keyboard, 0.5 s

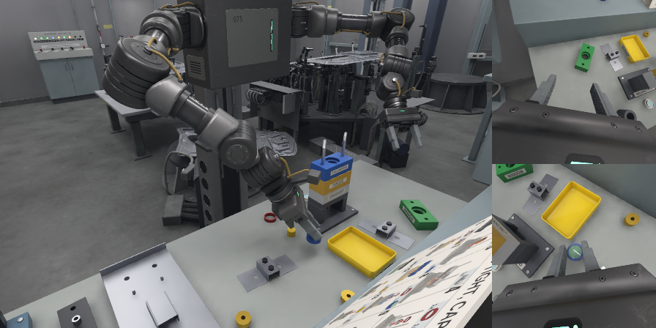R 155 459 559, 61 79 -4, -7 0 -100, 28. L 497 372 854, 9 71 -70, -99 0 -13, 66. Base. Camera 528, -1 45 89, 100 2 0

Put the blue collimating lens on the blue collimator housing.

R> d2 r6 w2 q1 x9
